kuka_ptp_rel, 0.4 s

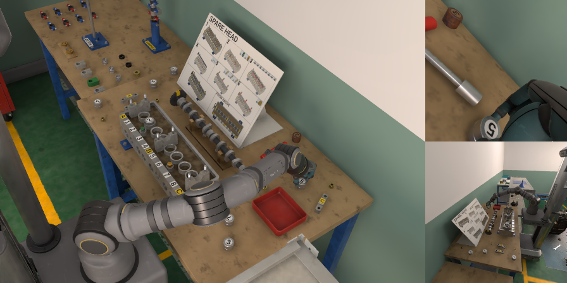R joints 37 68 57 67 -73 38 28, 678 -48 25, 0 0 -100, 100 0 0, 14, tips 13 20 104, 12 57 105, 6 37 54. Torso joints 487. Base. Camera -53 -627 1101, 39 58 -72, 84 -55 2

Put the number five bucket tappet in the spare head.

PTP_REL {A1 0.56, A2 -1.88, A3 1.39, A4 0.19, A5 1.60, A6 1.89, A7 -1.08}
GRIP(0.4)
SET_index({index_x 1.0, index_y -1.1, index_z 0.0})
SET_middle({middle_x 0.0, middle_y 1.0, middle_z -1.5})
